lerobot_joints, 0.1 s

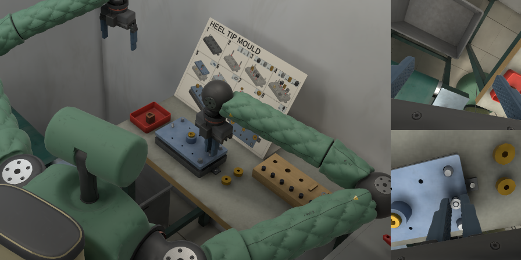R joints 97 37 -80 127 -77 97 -74, 550 -40 70, -1 0 -100, -24 -97 0, 14. L joints 103 64 -79 102 100 -110 41, 719 439 183, 1 0 -100, 0 -100 0, 110. Torso joints 449. Camera -594 -631 1283, 65 37 -66, 54 -84 6
{"right_j1.pos": 96.9, "right_j2.pos": 36.8, "right_j3.pos": -80.2, "right_j4.pos": 127.3, "right_j5.pos": -77.3, "right_j6.pos": 97.4, "right_j7.pos": -74.5, "right_grip.pos": 13, "left_j1.pos": 103.2, "left_j2.pos": 64.0, "left_j3.pos": -79.4, "left_j4.pos": 102.3, "left_j5.pos": 100.3, "left_j6.pos": -109.9, "left_j7.pos": 40.6, "left_grip.pos": 100, "t1.pos": 448.8}

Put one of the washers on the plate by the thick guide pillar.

{"right_j1.pos": 96.7, "right_j2.pos": 36.8, "right_j3.pos": -80.3, "right_j4.pos": 127.4, "right_j5.pos": -77.5, "right_j6.pos": 97.3, "right_j7.pos": -74.4, "right_grip.pos": 11, "left_j1.pos": 103.2, "left_j2.pos": 64.0, "left_j3.pos": -79.4, "left_j4.pos": 102.3, "left_j5.pos": 100.3, "left_j6.pos": -109.9, "left_j7.pos": 40.6, "left_grip.pos": 100, "t1.pos": 448.7}
